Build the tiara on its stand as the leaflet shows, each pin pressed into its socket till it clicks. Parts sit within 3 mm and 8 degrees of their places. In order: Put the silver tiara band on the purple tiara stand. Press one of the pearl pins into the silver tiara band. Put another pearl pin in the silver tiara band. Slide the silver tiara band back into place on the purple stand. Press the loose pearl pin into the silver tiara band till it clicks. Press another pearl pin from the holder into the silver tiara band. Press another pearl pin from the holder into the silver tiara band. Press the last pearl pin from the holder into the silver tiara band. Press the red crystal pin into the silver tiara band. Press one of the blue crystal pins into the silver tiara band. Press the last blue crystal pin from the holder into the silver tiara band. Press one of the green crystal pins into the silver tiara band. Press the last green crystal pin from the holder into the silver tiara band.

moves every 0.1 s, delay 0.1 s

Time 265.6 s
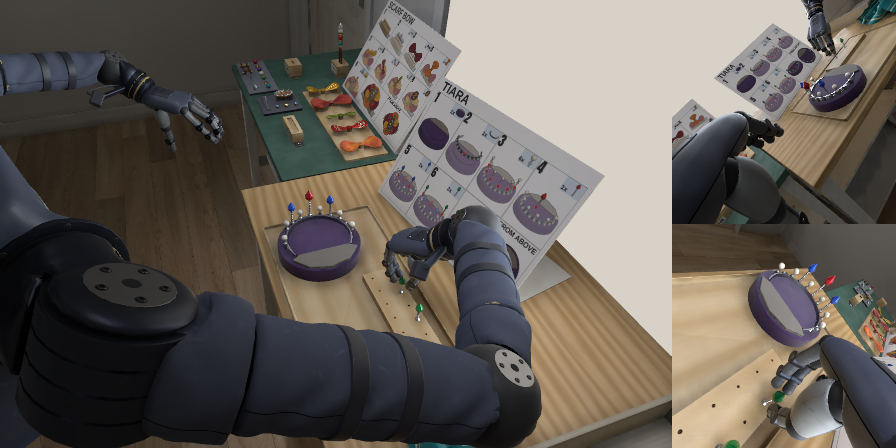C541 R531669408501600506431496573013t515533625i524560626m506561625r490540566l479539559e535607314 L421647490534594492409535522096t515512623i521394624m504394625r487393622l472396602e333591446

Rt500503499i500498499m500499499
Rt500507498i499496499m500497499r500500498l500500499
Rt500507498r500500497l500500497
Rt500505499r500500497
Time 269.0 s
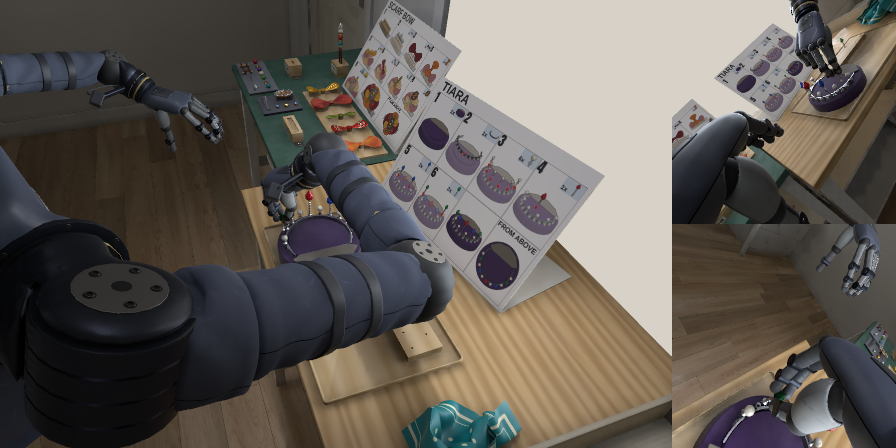C541 R474659440500600506425496566004t515537624i523556625m506558625r489543556l478542551e521606349 L421647490534594492409535522096t515512623i521394624m504394625r487393622l472396602e333591446

R500502499
hold
hold
R500500500
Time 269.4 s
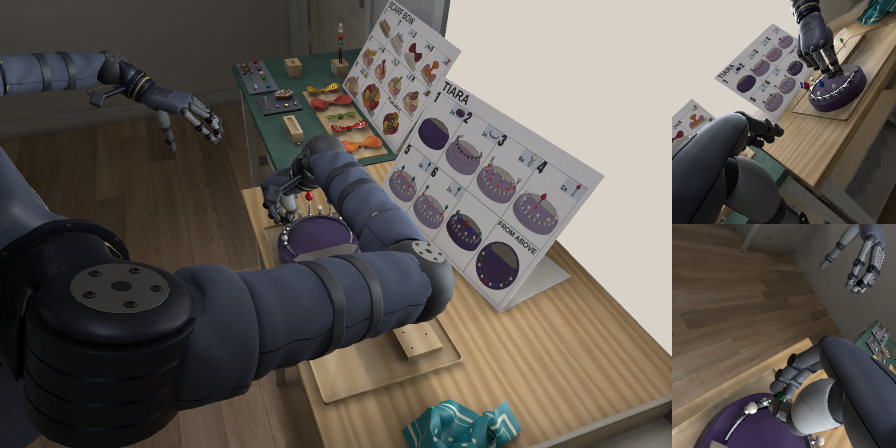C541 R474660440502600506425497566004t515537624i523556625m506558625r489543556l478542551e521606349 L421647490534594492409535522096t515512623i521394624m504394625r487393622l472396602e333591446

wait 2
R500501500
R500502501
R500502501
R500502501
R500502500
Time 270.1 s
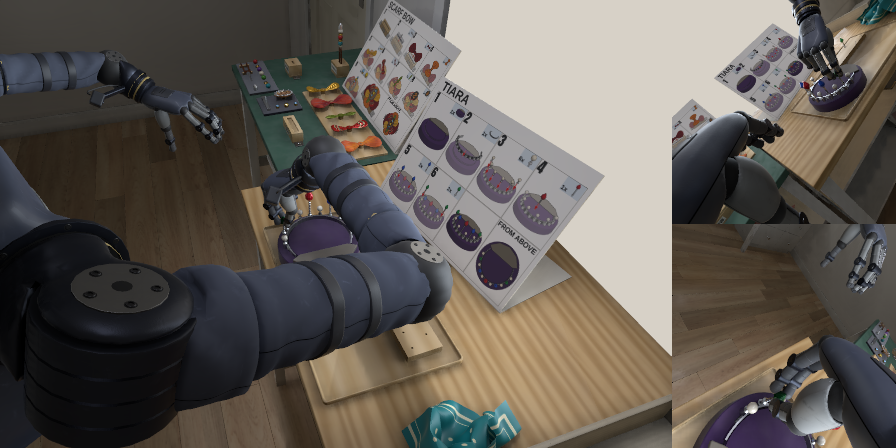C541 R474660440502600506425497566004t515537624i523556625m506558625r489543556l478542551e521606349 L421647490534594492409535522096t515512623i521394624m504394625r487393622l472396602e333591446

hold
hold
Rt500507498m500495498
Rt500509497m500494497
R499501499t501511497i499496499
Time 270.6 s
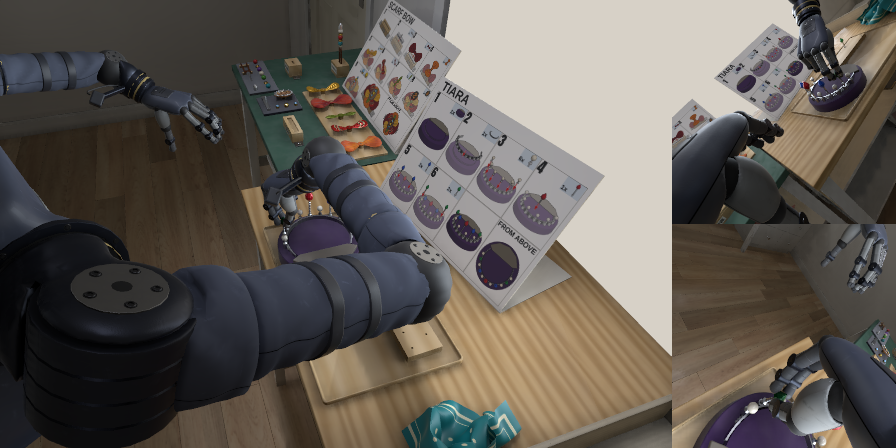C541 R474661440502600506425497566004t515537624i523556625m506557625r489543556l478542551e521607349 L421647490534594492409535522096t515512623i521394624m504394625r487393622l472396602e333591446

Rt501508497i500497499m500495498
Rt500503499i500499499m500499499
R500499500t500499500i500501500m500501500
R501497501t500498500i500502500m500502500
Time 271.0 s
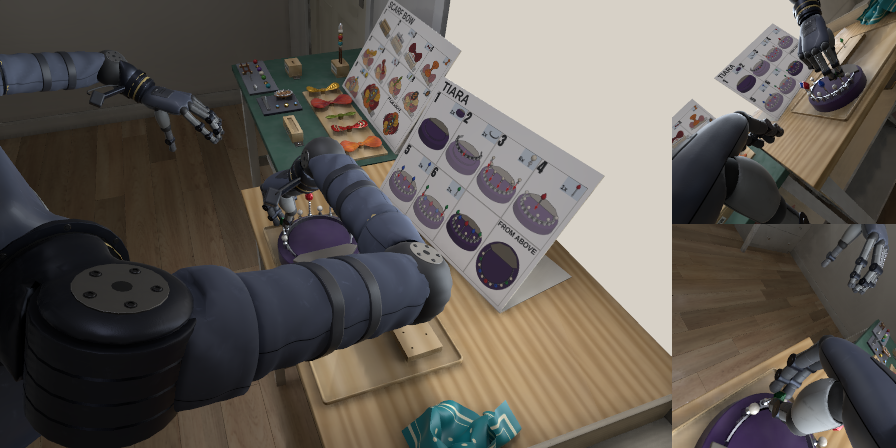C541 R473661440502600506425497566005t515537624i524556625m506557625r489543556l478542551e521607349 L421647490534594492409535522096t515512623i521394624m504394625r487393622l472396602e333591446

R501495501t500496500i500503500m500503500
R500496501i500503500m500503500
Rr500500501l500500501
Ri500502500r500498503l500498503
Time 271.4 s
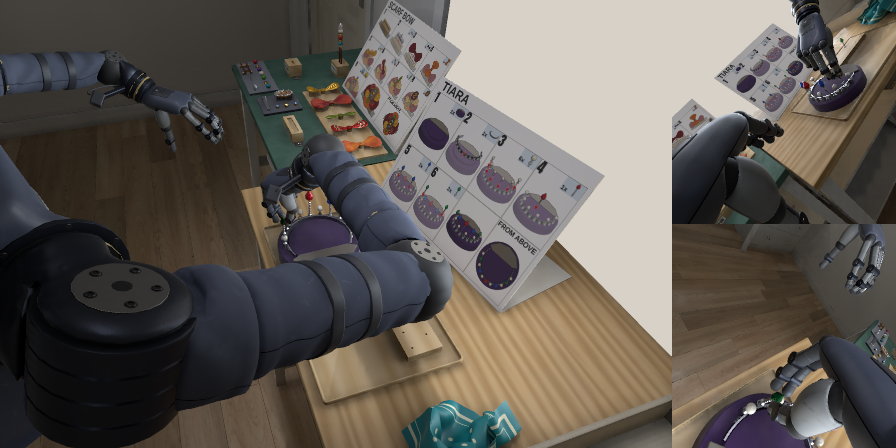C541 R474660440502600506425497566011t515533624i524559625m506561625r489543556l478542551e521606349 L421647490534594492409535522096t515512623i521394624m504394625r487393622l472396602e333591446

Rt500504500i500497500m500496500r501497510l501497509
Ri500496500
Rt500504500m500495500
Rt500504500i500496500m500495500l500500501
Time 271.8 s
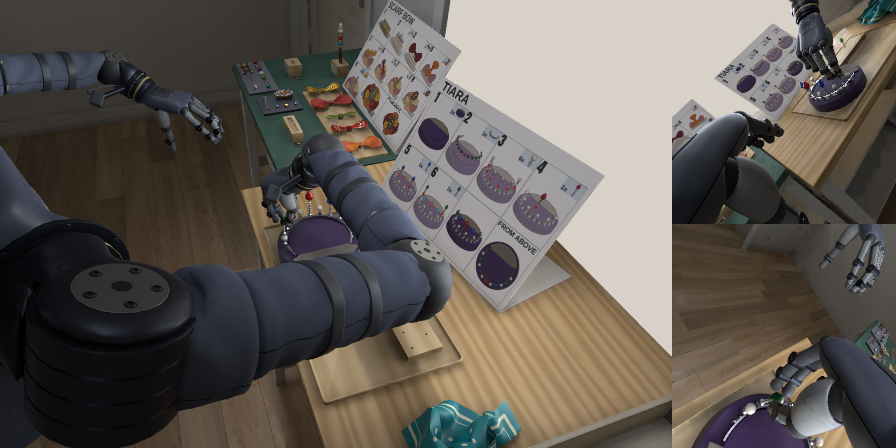C541 R474660440502600506425497566008t515535624i524558625m506559625r490540565l479539559e521606349 L421647490534594492409535522096t515512623i521394624m504394625r487393622l472396602e333591446

Rt500504500i500496500m500495500
Rt500499500i500495500m500500499
Rt500502499i500499500m500498499
Rt500508497i499499499m500496498r500500499l500500499
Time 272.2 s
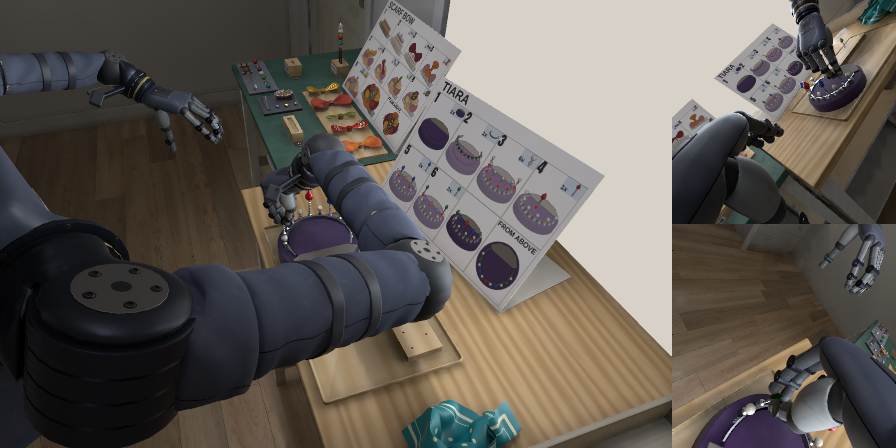C541 R473659440502600506425497566004t515536625i524554626m506556626r490540566l479539560e521606349 L421647490534594492409535522096t515512623i521394624m504394625r487393622l472396602e333591446

Rt501510497i499499499r500500497l500500497
Ri499498499
Ri499497499m499495498r500500497l501500497
Rt501509497i499496498r500500497l501501497
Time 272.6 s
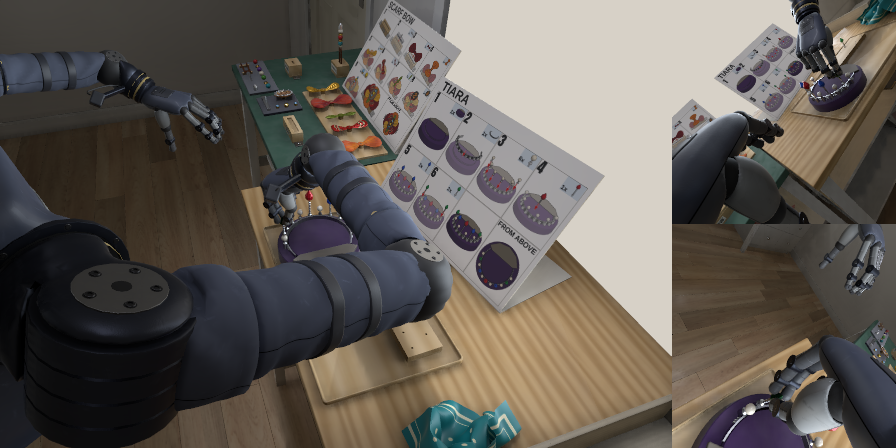C541 R473659440502600506425497566002t515538624i524554625m507556625r490540564l479539557e521606349 L421647490534594492409535522096t515512623i521394624m504394625r487393622l472396602e333591446

R500501499m499494497r500500497
Rt501510497r500500497l500500498
R500503499r500500497l500500498
R501504499t500510497l500500498
